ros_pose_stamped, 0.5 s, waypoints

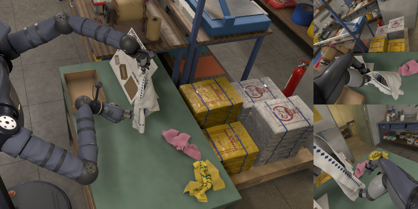R 576 -52 1141, 62 48 -62, 61 -79 0, 50, tips 15 14 124, 24 79 125, 6 79 125, -10 40 66, -21 39 59. L 698 33 1293, 5 -7 -100, -79 -61 0, 0, tips 15 -39 125, 25 -48 125, 6 -48 126, -10 -43 56, -22 -42 51. Base. Camera 226 -1037 2270, 33 62 -72, 93 -36 11
right_pose: {position: {x: 0.5757, y: -0.0515, z: 1.1410}, orientation: {x: -0.852, y: -0.291, z: -0.412, w: 0.141}}
right_gripper: {position: 0.0500}
right_thumb: {thumb_x: 0.0147, thumb_y: 0.0144, thumb_z: 0.1240}
right_index: {index_x: 0.0242, index_y: 0.0795, index_z: 0.1249}
right_middle: {middle_x: 0.0060, middle_y: 0.0792, middle_z: 0.1248}
right_ring: {ring_x: -0.0099, ring_y: 0.0402, ring_z: 0.0659}
right_little: {little_x: -0.0215, little_y: 0.0391, little_z: 0.0594}
left_pose: {position: {x: 0.6981, y: 0.0331, z: 1.2925}, orientation: {x: 0.896, y: -0.441, z: 0.039, w: 0.018}}
left_gripper: {position: 0.0000}
left_thumb: {thumb_x: 0.0153, thumb_y: -0.0385, thumb_z: 0.1253}
left_index: {index_x: 0.0246, index_y: -0.0477, index_z: 0.1249}
left_middle: {middle_x: 0.0063, middle_y: -0.0478, middle_z: 0.1259}
left_ring: {ring_x: -0.0098, ring_y: -0.0427, ring_z: 0.0558}
left_little: {little_x: -0.0216, little_y: -0.0415, little_z: 0.0510}
base: {forward: 0.0000, left: 0.0000, turn_left: 0.000}

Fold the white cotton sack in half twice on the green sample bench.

right_pose: {position: {x: 0.5751, y: -0.0523, z: 1.1409}, orientation: {x: -0.851, y: -0.291, z: -0.413, w: 0.141}}
right_gripper: {position: 0.0502}
right_thumb: {thumb_x: 0.0148, thumb_y: 0.0142, thumb_z: 0.1240}
right_index: {index_x: 0.0242, index_y: 0.0796, index_z: 0.1249}
right_middle: {middle_x: 0.0060, middle_y: 0.0793, middle_z: 0.1248}
right_ring: {ring_x: -0.0100, ring_y: 0.0403, ring_z: 0.0651}
right_little: {little_x: -0.0210, little_y: 0.0386, little_z: 0.0592}
left_pose: {position: {x: 0.6976, y: 0.0323, z: 1.2933}, orientation: {x: 0.896, y: -0.441, z: 0.039, w: 0.018}}
left_thumb: {thumb_x: 0.0179, thumb_y: -0.0661, thumb_z: 0.1138}
left_index: {index_x: 0.0202, index_y: -0.0371, index_z: 0.1204}
left_middle: {middle_x: 0.0047, middle_y: -0.0356, middle_z: 0.1191}
left_ring: {ring_x: -0.0099, ring_y: -0.0422, ring_z: 0.0560}
left_little: {little_x: -0.0211, little_y: -0.0410, little_z: 0.0514}
